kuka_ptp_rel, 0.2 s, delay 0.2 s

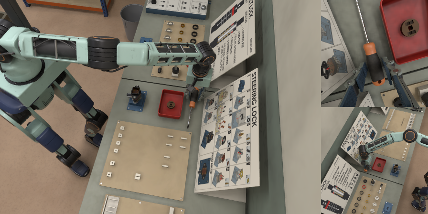R joints -11 79 50 51 -53 68 -56, 603 338 825, -1 0 -100, -96 -30 0, 40. Torso joints 398. Base. Camera 762 -244 1768, -24 42 -87, 87 50 0

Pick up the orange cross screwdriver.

PTP_REL {A1 0.11, A2 -0.05, A3 -0.02, A4 0.18, A5 0.01, A6 -0.01, A7 0.00}
GRIP(28.3)
